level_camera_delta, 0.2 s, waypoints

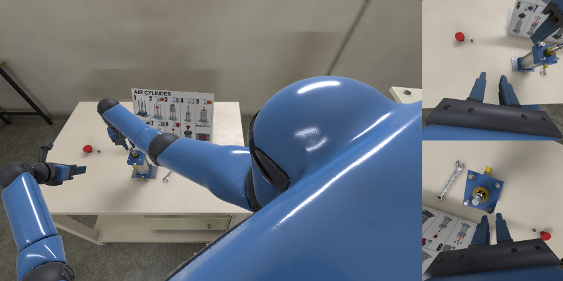R -368 707 524, 0 100 -1, -88 0 -47, 18. L -521 670 380, 9 82 56, 99 0 -16, 30. Base. Head -48 52. Camera 877, 0 79 62, 100 0 0

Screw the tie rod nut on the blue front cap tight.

R491499491500442500500 L501499500 B500500500 E500500
